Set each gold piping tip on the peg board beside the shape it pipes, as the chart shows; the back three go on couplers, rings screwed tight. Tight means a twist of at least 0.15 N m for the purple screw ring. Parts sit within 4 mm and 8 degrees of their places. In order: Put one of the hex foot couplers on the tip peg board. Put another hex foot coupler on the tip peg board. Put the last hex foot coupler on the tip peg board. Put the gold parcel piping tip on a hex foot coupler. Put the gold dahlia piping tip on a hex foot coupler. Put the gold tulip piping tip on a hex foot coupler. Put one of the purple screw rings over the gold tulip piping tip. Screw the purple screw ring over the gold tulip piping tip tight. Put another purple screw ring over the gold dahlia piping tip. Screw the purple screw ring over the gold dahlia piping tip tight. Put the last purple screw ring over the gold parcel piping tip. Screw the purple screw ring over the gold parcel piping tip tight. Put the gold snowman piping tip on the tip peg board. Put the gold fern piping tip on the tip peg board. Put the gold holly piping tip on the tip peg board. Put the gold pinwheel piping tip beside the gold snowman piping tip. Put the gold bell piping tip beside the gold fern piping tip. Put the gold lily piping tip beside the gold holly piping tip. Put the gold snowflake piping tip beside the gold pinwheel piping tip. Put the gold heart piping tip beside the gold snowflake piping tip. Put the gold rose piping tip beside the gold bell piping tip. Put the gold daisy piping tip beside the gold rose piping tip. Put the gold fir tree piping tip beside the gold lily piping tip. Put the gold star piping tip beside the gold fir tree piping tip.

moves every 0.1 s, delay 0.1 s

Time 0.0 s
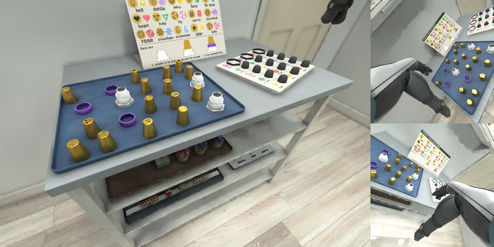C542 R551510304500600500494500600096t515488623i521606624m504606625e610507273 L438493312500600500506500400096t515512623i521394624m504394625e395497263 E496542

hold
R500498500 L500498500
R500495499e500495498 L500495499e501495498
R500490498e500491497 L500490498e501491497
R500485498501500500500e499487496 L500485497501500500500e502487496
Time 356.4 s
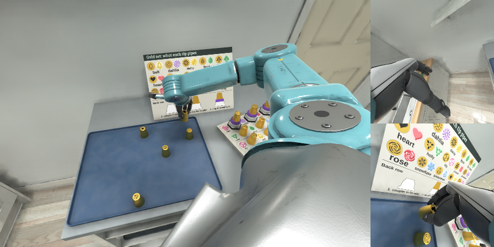C546 R500621385500600500542500591023t515526624i521563625m504564626e558550350 L373494259500600500579500438096t515512623i521394624m504394625e398502200 E448546

R543484494499504500500
R548488492499504500500
R550491491500504499500t500511497i500494498
R550493492500504499500t501512497i500493498
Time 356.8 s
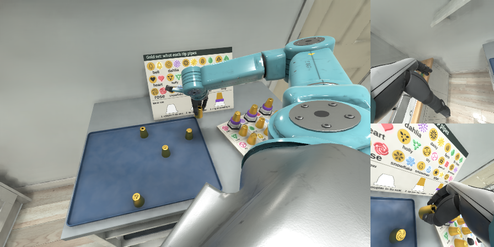C546 R517614383500600500546500589023t515526624i521563625m504564626e573544345 L373494259500600500579500438096t515512623i521394624m504394625e398502200 E448546

R549494492500504500500
R549495491499504500500
R550495490499504500500e532484468
R550497490500504500500
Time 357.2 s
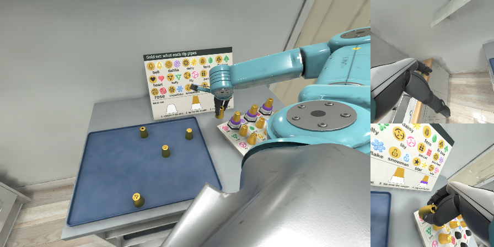C546 R538612379500600500552500586022t515526624i521563625m504564626e589536333 L373494259500600500579500438096t515512623i521394624m504394625e398502200 E448546

R550498490500504500500
R549498490500504499500
R548497490500504499500
R549497490500504500500
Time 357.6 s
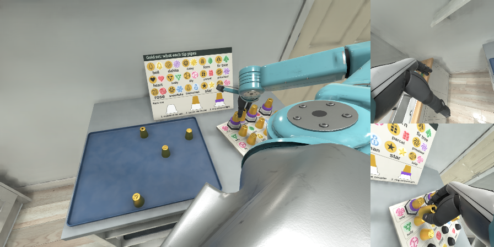C546 R559611375500600500556500583022t515526624i521563625m504564626e600529319 L373494259500600500579500438096t515512623i521394624m504394625e398503200 E448546

R551497491500504500500e515486463
R551499491500504500500
R550501491500504500500
R549502490500504500500
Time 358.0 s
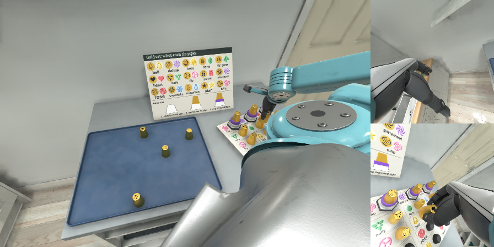C546 R583610370500600500562500579022t515526624i521563625m504564626e607521301 L373494259500600500579500438096t515512623i521394624m504394625e398503200 E448546

R549502490500504500500
R549504490500504500500
R549507491500504500500e503499482
R546509492500503499500
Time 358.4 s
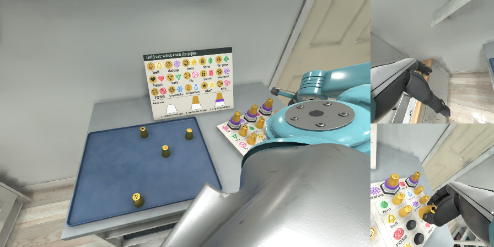C546 R602611366500600500566500575022t515526624i521563625m504564626e608519294 L373494259500600500579500438096t515512623i521394624m504394625e398503200 E448546

R541510493500503499500
R534512494500503500500
R527514495500502500500
R520516497500502500500
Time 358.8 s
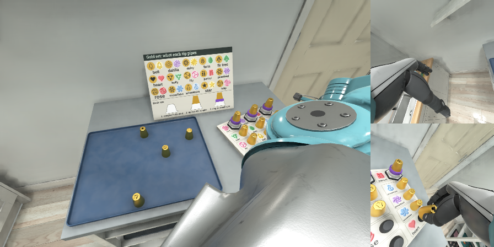C546 R621616363500600500569500572022t515526624i521563625m504564626e609521290 L373494259500600500579500438096t515512623i521394624m504394625e398502200 E448546

R514519497
R508521498
R502522499
R500520500
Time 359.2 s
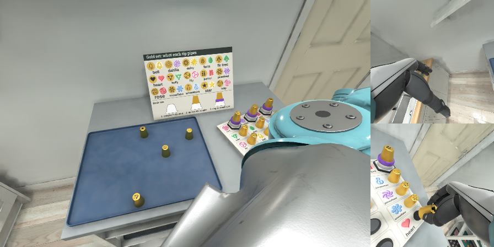C546 R626624362500600500570500571022t515526624i521563625m504564626e610527291 L373494259500600500579500438096t515512623i521394624m504394625e398502200 E448546

R500516500
R500512500
R500510500
R500508500t500512497
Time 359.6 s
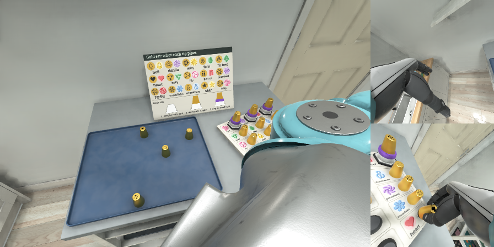C546 R626630362500600500570500571022t515526624i521563625m504564626e611531292 L373494259500600500579500438096t515512623i521394624m504394625e398502200 E448546

R500506501
R500504500
hold
hold
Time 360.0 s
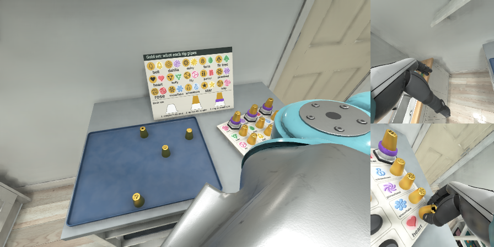C546 R626633362500600500570500571022t515526624i521563625m504564626e611534292 L373494259500600500579500438096t515512623i521394624m504394625e398502200 E448546

Rt500509498i499495498
Rt500503500i500498500m500498500
Rt500499500i500501500m500501500
Rt500499500i500501500
Rt500498500i500502500m500502500
Rt500498500i500502500m500502500
Rt500494500i500507500m500507500
Rt500489500i500513500m500513499
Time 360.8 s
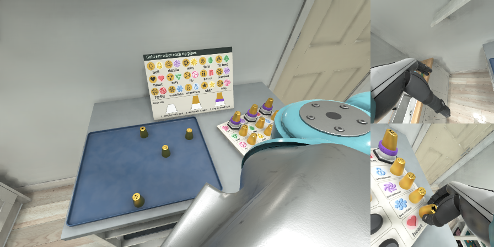C546 R626633362500600500570500571028t515523624i521566625m504567626e611534292 L373494259500600500579500438096t515512623i521394624m504394625e398502200 E448546

Rt500491500i500512500
Rt500495500
hold
hold
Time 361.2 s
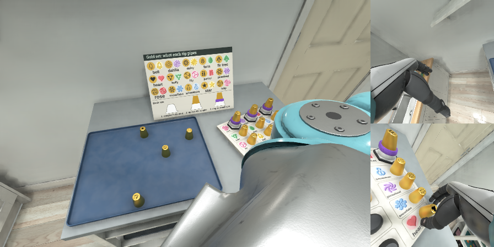C546 R626633362500600500570500571050t515514624i521579625m504579625e611534292 L373494259500600500579500438096t515512623i521394624m504394625e398502200 E448546

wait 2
R500495500
R500489500
R500483500
R500478501
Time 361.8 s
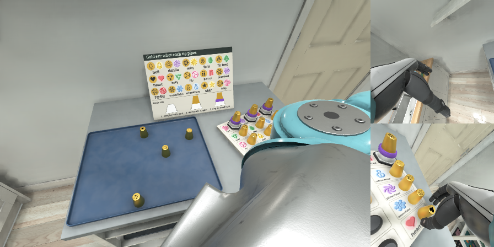C546 R626630362500600500570500571050t515514624i521579625m504579625e611532292 L373494259500600500579500438096t515512623i521394624m504394625e398502200 E448546

R498474500500499500500
R494473500
R485477501500497500500
R474482502500495500500
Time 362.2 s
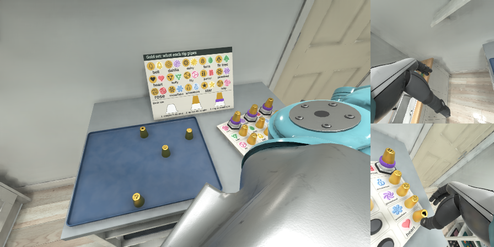C546 R624619362500600500569500572050t515514624i521579625m504579625e610523290 L373494259500600500579500438096t515512623i521394624m504394625e398502200 E448546

R464486502500493500500
R457489503500492500500
R452493504500491500500
R450496504500491501500
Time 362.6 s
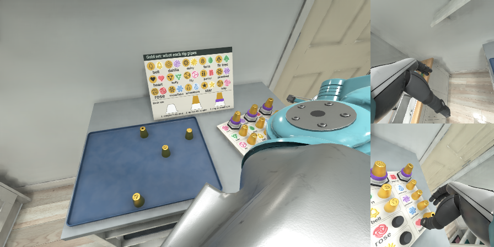C546 R608613363501600500561499579050t515514624i521579625m504579625e609519289 L373494259500600500579500438096t515512623i521394624m504394625e398502200 E448546

R450498504500491501500
R451499504500491500500
R450500504500490500500
R449501503499490500500
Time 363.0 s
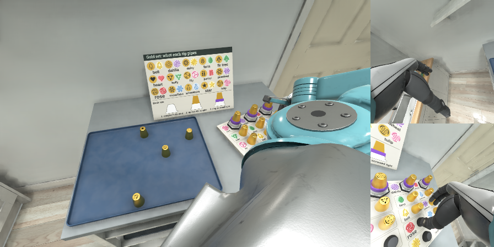C546 R584613365501600500548500588050t515514624i521579625m504579625e608521296 L373494259500600500579500438096t515512623i521394624m504394625e398502200 E448546

R449501503500491500500
R448502503500491501500
R449503503500491501500e492516530
R450504503500490500500
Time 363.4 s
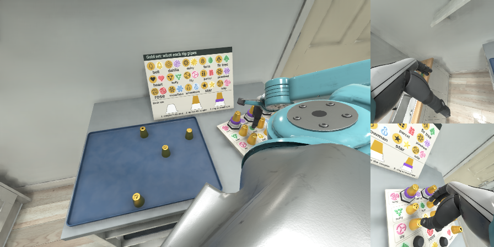C546 R562614366500600500536500593050t515514624i521579625m504579625e605527308 L373494259500600500579500438096t515512623i521394624m504394625e398502200 E448546

R449504503500490500500
R449504503500491500500
R449505504500491500500
R450506504500491500500
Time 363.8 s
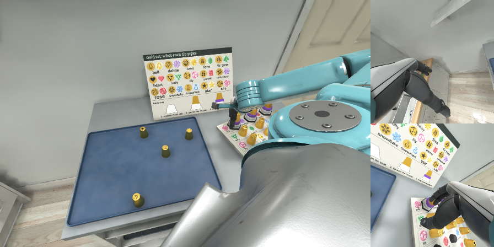C546 R543615368500600500524500597050t515514624i521579625m504579625e600532320 L373494259500600500579500438096t515512623i521394624m504394625e398503200 E448546

R450507504500491501500
R451509504499491501500
R452510504500491500500
R455510504500491500500
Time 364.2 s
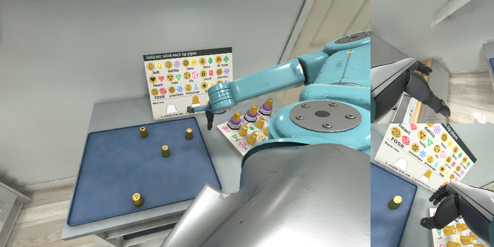C546 R522619370500600500511500599050t515514624i521579625m504579625e587539335 L373494259500600500579500438096t515512623i521394624m504394625e398503200 E448546

R463511503500493500500
R471512502500495500500
R479515501500496500500
R485518501500497501500
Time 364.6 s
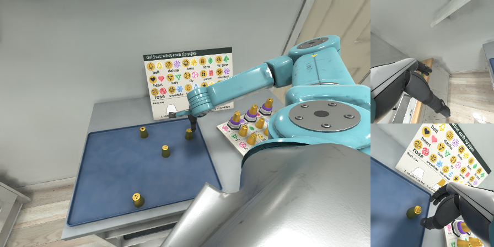C546 R507624371501600500502500600050t515514624i521579625m504579625e574545344 L373494259500600500579500438096t515512623i521394624m504394625e398503200 E448546

R492521500500498501500
R497522500
R499518500
R500514500
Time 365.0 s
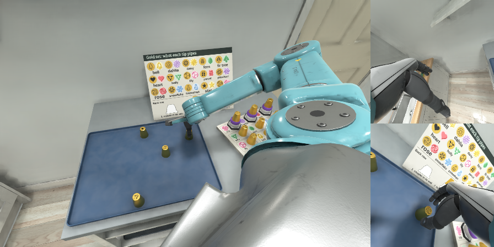C546 R504633371500600499499501600050t515514624i521579625m504579625e568549347 L373494259500600500579500438096t515512623i521394624m504394625e398503200 E448546

R500510501
R500508500
R500505500
hold
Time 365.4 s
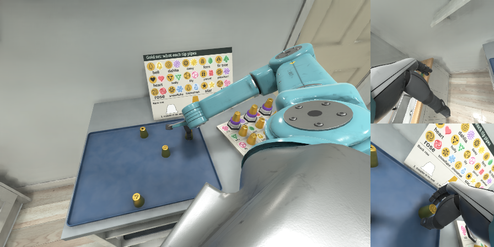C546 R504637371500600499499501600050t515514624i521579625m504579625e567551347 L373494259500600500579500438096t515512623i521394624m504394625e398503200 E448546

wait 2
Rt500506500i500495500m500495500
hold
Ri500495500
Rt500504500i500495500m500495500
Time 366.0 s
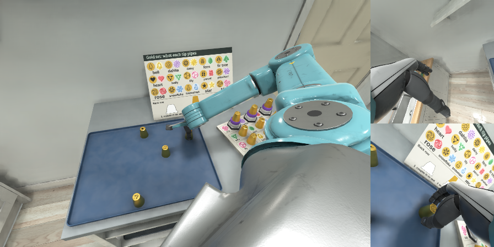C546 R504637371500600499499501600041t515519624i521575625m504575625e567551347 L373494259500600500579500438096t515512623i521394624m504394625e398503200 E448546

Rt500504500i500495500
Ri500495500m500495500
Rt500504500i500495500m500495500
Rt500504500i500495500
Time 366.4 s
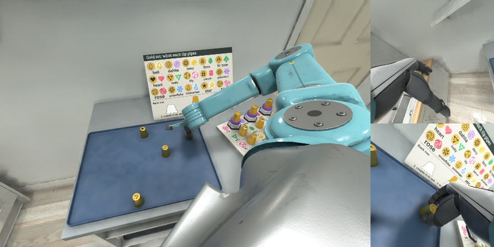C546 R504637371500600499499501600032t515523624i521569625m504570625e567551347 L373494259500600500579500438096t515512623i521394624m504394625e398503200 E448546

Rt500504500i500495500m500495500
Rt500504500i500495500m500495500
Rt500499500i500499500
Rt500501500i500498500m501500500
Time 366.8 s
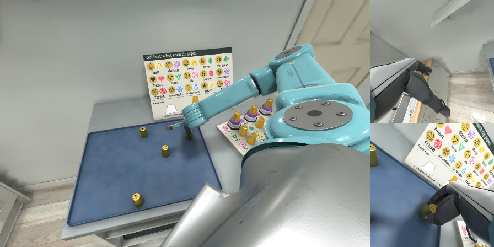C546 R504637371500600499499501600025t515526625i521565626m504565625e567551347 L373494259500600500579500438096t515512623i521394624m504394625e398503200 E448546

Rt500507499i499496499m500500499
Rt501512497i499493498m500499499
Rt501514497i499492498m500497499
Rt501510497i500493498
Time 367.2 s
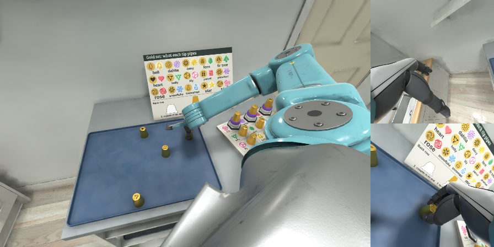C546 R504637371500600499499501600023t515527624i521564626m504565625e567551347 L373494259500600500579500438096t515512623i521394624m504394625e398503200 E448546

Rt501507498i500494498
hold
Rt501508498m500498499
hold
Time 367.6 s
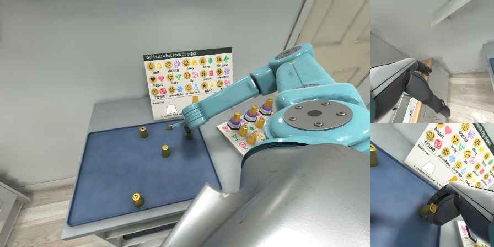C546 R504637371500600499499501600023t515526624i521564625m504565625e567551347 L373494259500600500579500438096t515512623i521394624m504394625e398503200 E448546

hold
R500495499
R500489499
R503484500
R507482500500502500500
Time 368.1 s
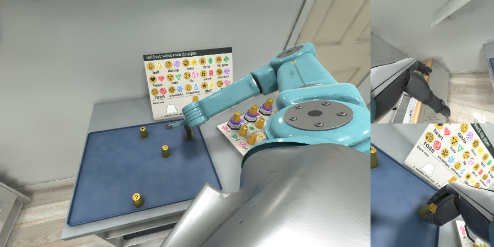C546 R504635371500600500499500600023t515527624i521564625m504565625e568550347 L373494259500600500579500438096t515512623i521394624m504394625e398503200 E448546

R518484499500504500500
R529487498500507500500
R539490497500509500500
R545492497500511500500
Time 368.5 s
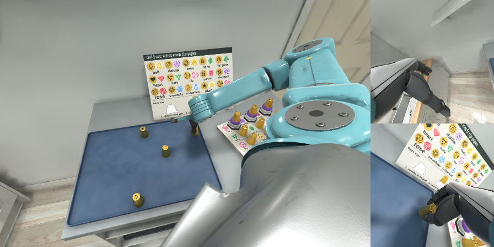C546 R513627370500600500507500600023t515527624i521564625m504565625e578544342 L373494259500600500579500438096t515512623i521394624m504394625e398503200 E448546

R547493496500512499500e530486478 Le500501500
R548492495500512499500
R549491495500512500500
R551491496500512500500
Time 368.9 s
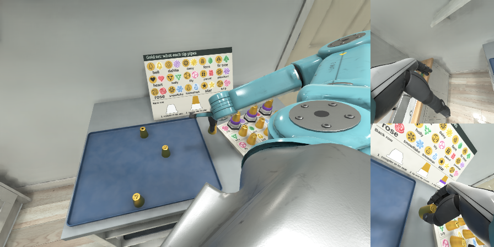C546 R533624368500600500524500597023t515527624i521564625m504565625e591537331 L373494259500600500579500438096t515512623i521394624m504394625e398503200 E448546

R550490496500512500500
R551489495499512499500
R550489495499512499500
R549490495500511500500
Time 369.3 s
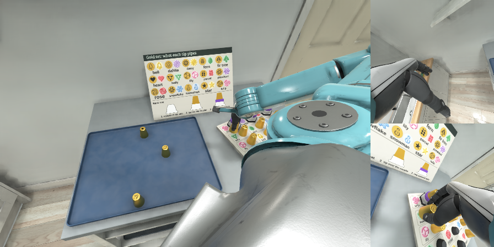C546 R555619366500600500541500591023t515527624i521564625m504565625e601529317 L373494259500600500579500438096t515512623i521394624m504394625e398503200 E448546

R548492495500512500500
R548493495500512499500
R549493495500512499500e509488469
R549494494500511500500
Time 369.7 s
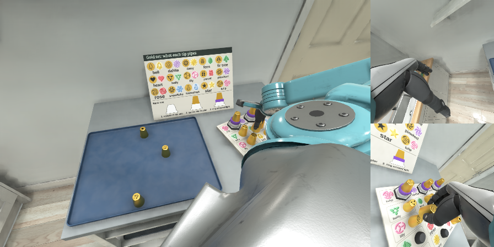C546 R576616364500600500556500583023t515527624i521564625m504565625e606523304 L373494259500600500579500438096t515512623i521394624m504394625e398503200 E448546

R544496495500510500500
R537499496500509500500
R529505497500507500500
R523510498500505499500
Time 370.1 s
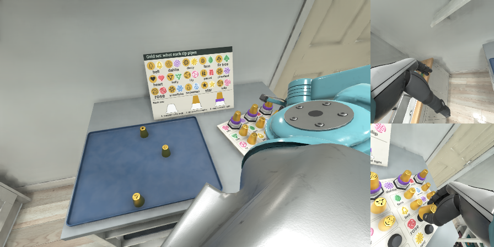C546 R592614362500600500566501575023t515527624i521564625m504565625e607519297 L373493259500600500579500438096t515512623i521394624m504394625e398502200 E448546

R513516499500503499500
R504522500
R500525500
R500524500
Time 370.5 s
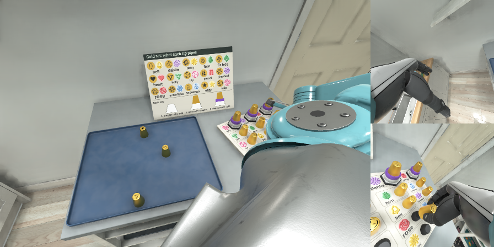C546 R598622361500600499570500572023t515527624i521564625m504565625e608524299 L373493259500600500579500438096t515512623i521394624m504394625e398502200 E448546

R499519500
R499514501
R500510500
R500508500
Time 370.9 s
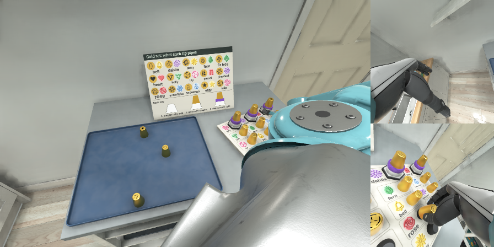C546 R598630361500600499570500572023t515527624i521564625m504565625e608528302 L373493259500600500579500438096t515512623i521394624m504394625e398502200 E448546

R500507500
R500507500
R500505500
hold
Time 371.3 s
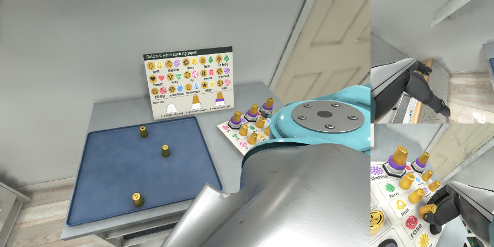C546 R598633362500600500570500572023t515527624i521564625m504565625e608530303 L373493259500600500579500438096t515512623i521394624m504394625e398502200 E448546

hold
Rt500504499i500497499m500499500
Rt500499500i500499500m500499500
Ri500501500m500501500
Rt500498500i500502500m500502500
Rt500498500i500503500m500503500
Rt500497500i500503500m500503500
Rt500492500i500510500m500509500
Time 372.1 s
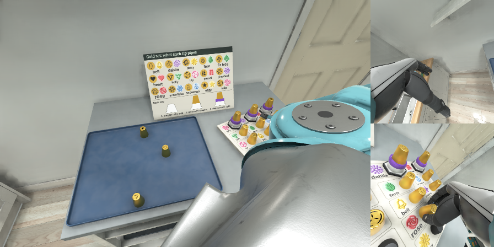C546 R598633361500600499570500572029t515524624i521567625m504568625e608530304 L373493259500600500579500438096t515512623i521394624m504394625e398502200 E448546

Rt500490500i500512500m500511500
Rt500492500
Rt500496500m500505500
hold
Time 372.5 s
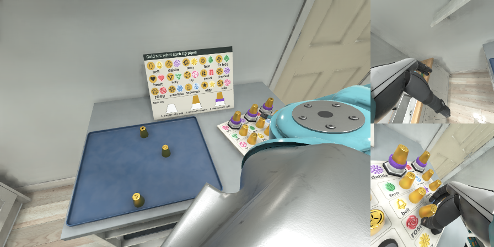C546 R598633361500600500570500572049t515514624i522579625m504579625e608530304 L373493259500600500579500438096t515512623i521394624m504394625e398502200 E448546

hold
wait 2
R499494500
R499488500
R499482500
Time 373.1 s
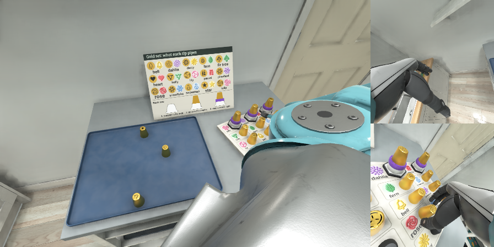C546 R598631361501600500570500572050t515514624i522579625m504579625e608530303 L373493259500600500579500438096t515512623i521394624m504394625e398502200 E448546

R498478500
R494477500500499500500
R487478501500497500500
R476485503500494500500
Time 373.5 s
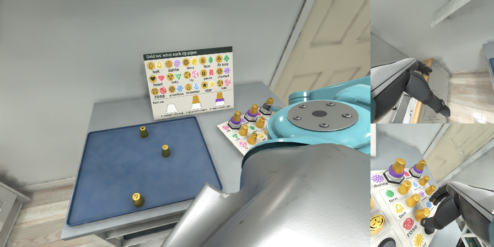C546 R595621362501600500568500573050t515514624i522579625m504579625e608523299 L373493259500600500579500438096t515512623i521394624m504394625e398502200 E448546

R465492504500492501500
R456496505500490501500
R451498505500489500500e496511521
R449500504500488500500
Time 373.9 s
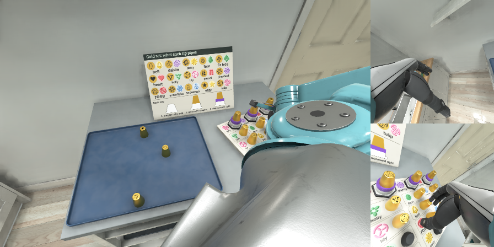C546 R580618363500600500559500580050t515514624i522579625m504579625e607523303 L373494259500600500579500438096t515512623i521394624m504394625e398502200 E448546

R449501503500488500500
R449501502500488500500
R448501501500488500500
R448501499500488500500
